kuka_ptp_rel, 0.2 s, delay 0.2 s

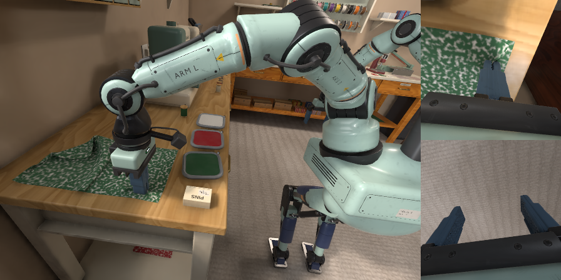R joints -38 52 -23 95 -7 34 28, 363 3 685, 0 0 -100, 0 100 0, 94. L joints -37 -52 -124 63 -30 65 -11, -316 683 774, -2 -1 -100, -100 2 2, 2. Torso joints 241. Camera -610 524 1118, 84 3 -55, 10 -99 9

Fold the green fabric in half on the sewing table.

L: PTP_REL {A1 0.32, A2 0.61, A3 0.42, A4 0.11, A5 0.20, A6 0.57, A7 0.11}
L: GRIP(5.5)
